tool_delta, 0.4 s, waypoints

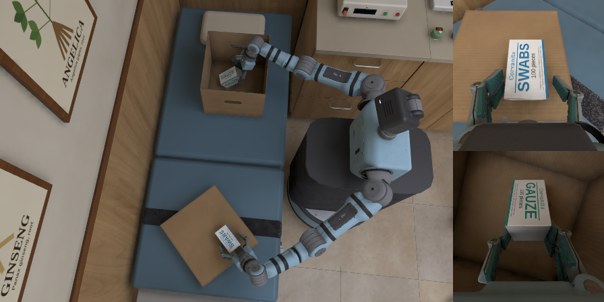R 30 1555 952, -31 95 -6, -18 0 98, 59. L -12 1538 131, -42 72 56, 80 -1 60, 90. Camera 2211, -2 94 33, 100 2 0

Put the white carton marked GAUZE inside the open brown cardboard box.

R500500500500500500526 L499500501501499500467
